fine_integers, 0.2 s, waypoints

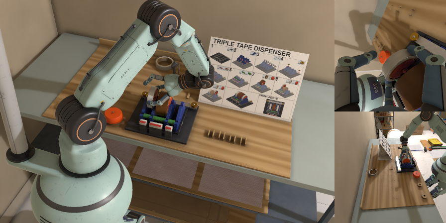R 376 -77 143, -3 85 -53, 2 -53 -85, 82, tips 0 -42 145, 49 21 147, -48 21 147. Base. Camera -612 -445 1035, 69 21 -69, 32 -95 3
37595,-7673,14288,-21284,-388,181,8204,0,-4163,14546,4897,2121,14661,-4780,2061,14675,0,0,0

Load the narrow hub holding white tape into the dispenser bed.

37595,-7673,14087,-21289,-387,177,6749,0,-4216,14595,3276,1864,14549,-2993,1754,14526,0,2,0
